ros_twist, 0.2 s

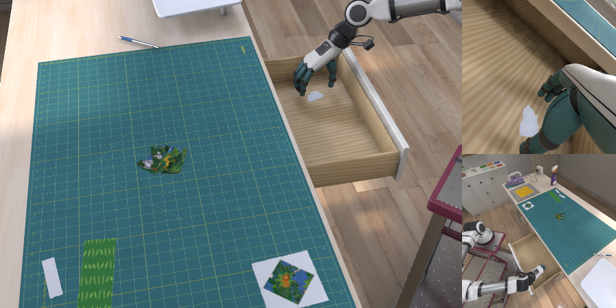R 96 -681 817, 1 0 -100, 82 -57 1, 77, tips 15 2 125, 21 95 126, 4 93 125, -12 95 122. Camera 1279 -161 1832, -58 -40 -71, -56 83 -2

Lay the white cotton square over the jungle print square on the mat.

twist: {linear: {x: 0.002, y: 0.000, z: -0.007}, angular: {x: 0.00, y: 0.00, z: 0.00}}
gripper: {position: 0.075}
thumb: {thumb_x: 0.001, thumb_y: 0.006, thumb_z: 0.000}
index: {index_x: 0.000, index_y: 0.007, index_z: 0.000}
middle: {middle_x: 0.000, middle_y: 0.000, middle_z: 0.000}
ring: {ring_x: 0.000, ring_y: 0.000, ring_z: 0.000}
